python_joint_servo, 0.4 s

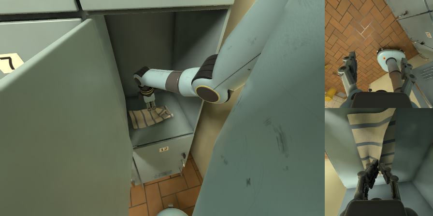R joints 16 23 55 13 -69 -58, 427 -496 781, 3 -18 -98, 74 -65 14, 2. L joints 24 0 81 0 -104 0, 501 241 938, 0 0 -100, 0 -100 0, 104. Torso joints 619. Camera 111 -71 1302, 35 -62 -70, -87 -50 0
right.servo_j([0.277, 0.398, 0.957, 0.220, -1.206, -1.016])
right.gripper.move(0.002)
left.servo_j([0.414, 0.000, 1.406, 0.000, -1.817, 0.000])
left.gripper.move(0.104)
torso.move(0.619)

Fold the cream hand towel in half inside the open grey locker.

right.servo_j([0.289, 0.357, 0.821, 0.105, -0.965, -0.979])
right.gripper.move(0.000)
